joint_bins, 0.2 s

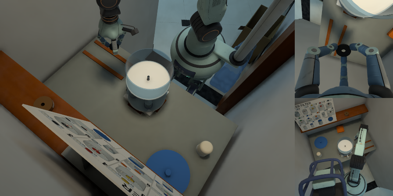R joints 34 1 98 6 71 -28, 350 -220 237, 0 -1 -100, 99 -13 0, 33, tips 0 -26 146, 21 12 146, -20 12 145. Torso joints 155. Base. Camera 713 192 916, -36 -22 -91, -62 79 6

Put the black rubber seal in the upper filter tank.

114 117 127 125 140 114 33 128 128 128 128 128 128 128 128 128 128 128 128 128
